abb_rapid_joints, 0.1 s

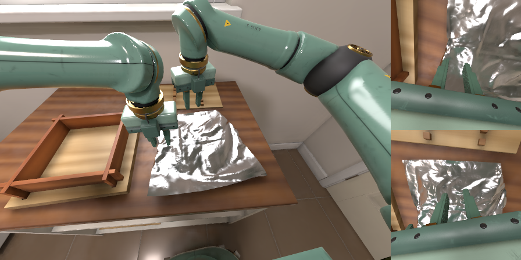R joints 114 20 -80 89 -132 123 14, 584 -63 102, 7 2 -100, 22 -98 -1, 28. L joints 126 22 -97 112 134 -100 116, 471 46 73, 1 -1 -100, -4 -100 1, 28. Torso joints 132. Base. Head -10 50. Camera 246 -13 375, 63 -11 -77, -17 -99 0
T_ROB_R: MoveAbsJ [113.8,20.2,-79.8,89.2,-132.1,122.6,13.9], vmax, fine, tool0;
T_ROB_R: g_MoveTo 27.6;
T_ROB_L: MoveAbsJ [126.4,22.2,-97.3,112.2,134.0,-99.9,116.5], vmax, fine, tool0;
T_ROB_L: g_MoveTo 28.1;
Set_torso [131.6];
Set_base [0.0,0.0,0.0];
Set_head [-9.9,50.0];

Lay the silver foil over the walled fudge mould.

T_ROB_R: MoveAbsJ [113.9,28.1,-79.5,95.5,-131.2,126.5,15.8], vmax, fine, tool0;
T_ROB_L: MoveAbsJ [127.8,27.9,-96.7,111.3,137.3,-103.7,112.0], vmax, fine, tool0;
T_ROB_L: g_MoveTo 28.4;
Set_torso [130.3];
Set_base [-0.1,-0.1,0.0];
Set_head [-9.8,50.0];
